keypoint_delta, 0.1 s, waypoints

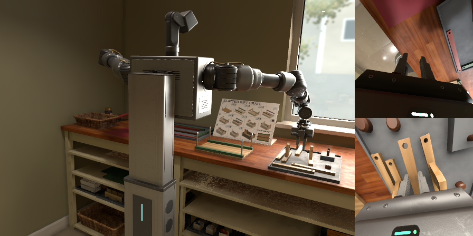R 712 452 1511, 1 100 0, 85 -1 -53, 21. L -231 305 1877, 0 100 0, 97 0 25, 33. Base. Camera 515, 1 19 98, 100 -3 0

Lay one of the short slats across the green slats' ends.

R460431507517499489481500511 L499500499500500502501500500
